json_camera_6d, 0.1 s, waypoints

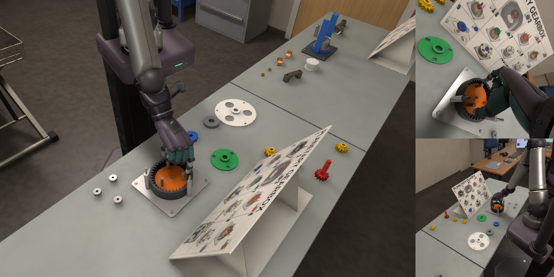R -89 64 847, -19 79 59, 77 49 -41, 53, tips 15 0 125, 15 93 125, 6 43 74, -10 41 66, -21 39 59. Base. Camera 1518, 7 -70 -71
{"arm": {"position": [-0.089, 0.064, 0.847], "rotation": [0.608, -0.380, 0.698, 0.772, 0.489, -0.406], "gripper": 0.053, "thumb": [0.015, 0.000, 0.125], "index": [0.015, 0.093, 0.125], "middle": [0.006, 0.043, 0.074], "ring": [-0.010, 0.041, 0.066], "little": [-0.021, 0.039, 0.059]}, "base": [0.000, 0.000, 0.000]}

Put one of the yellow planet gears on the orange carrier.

{"arm": {"position": [-0.069, 0.002, 0.859], "rotation": [0.459, -0.481, 0.747, 0.873, 0.401, -0.279], "gripper": 0.054, "thumb": [0.015, 0.000, 0.125], "index": [0.015, 0.093, 0.125], "middle": [0.006, 0.043, 0.074], "ring": [-0.010, 0.041, 0.066], "little": [-0.021, 0.039, 0.059]}, "base": [0.000, 0.001, 0.000]}
